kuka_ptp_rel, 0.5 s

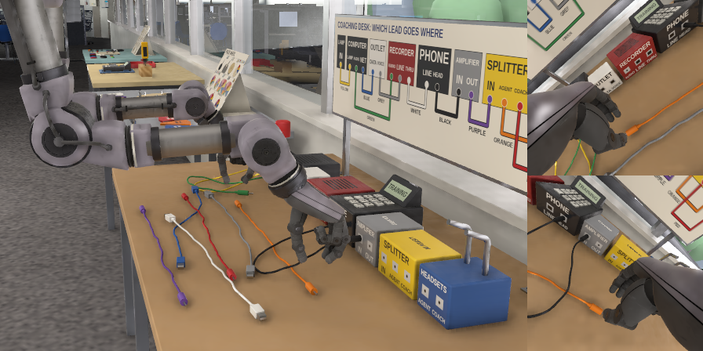R joints 6 -1 88 4 -59 -9, 508 -248 872, -4 -1 -100, 99 13 -4, 29, tips 15 25 124, 22 69 125, 5 69 126, -11 40 67, -27 38 59. L joints -9 -3 102 -8 -58 8, 424 267 873, -3 0 -100, -99 -13 3, 29, tips 15 -25 125, 22 -69 125, 5 -69 125, -11 -40 66, -27 -38 59. Torso joints 603. Base. Camera 272 -1274 1291, 14 96 -26, 99 -14 0

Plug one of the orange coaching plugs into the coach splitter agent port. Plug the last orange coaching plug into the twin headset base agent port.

R: PTP_REL {A1 -0.28, A2 0.25, A3 0.30, A4 0.09, A5 0.00, A6 0.28}
R: GRIP(28.9)
L: PTP_REL {A1 0.96, A2 0.60, A3 -0.86, A4 0.83, A5 -0.10, A6 -0.41}
L: GRIP(29.4)
